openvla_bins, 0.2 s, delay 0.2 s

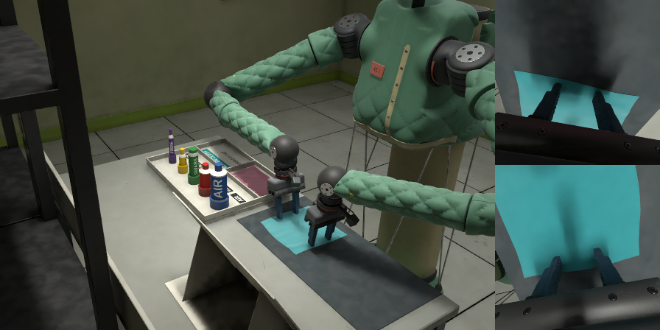R 126 149 1546, 7 94 33, -86 23 -46, 50. L 210 213 1428, -9 80 59, -86 23 -45, 50. Base. Camera 871, 1 -88 -47

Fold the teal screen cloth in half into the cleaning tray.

128 128 128 126 128 127 94 128 128 128 128 128 128 94 128 128 128
